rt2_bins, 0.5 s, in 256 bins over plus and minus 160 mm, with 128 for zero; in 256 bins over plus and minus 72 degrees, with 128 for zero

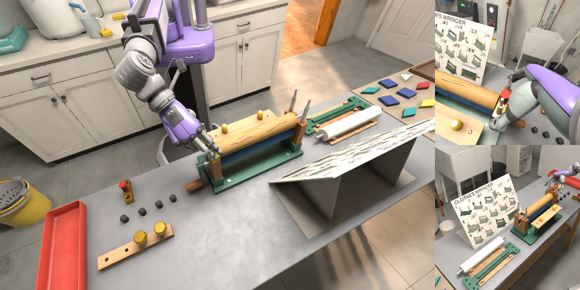R 643 195 204, -19 43 -89, 92 40 0, 93, tips 15 -10 122, 24 104 119, 6 105 123, -9 32 78, -18 32 70. Base. Camera 991 240 586, -65 -4 -76, 2 100 -7

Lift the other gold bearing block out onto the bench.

0 128 128 111 128 128 128 0 128 128 128 128 128 128 128 128 128 128 128 128 128 128 128 128 128 128
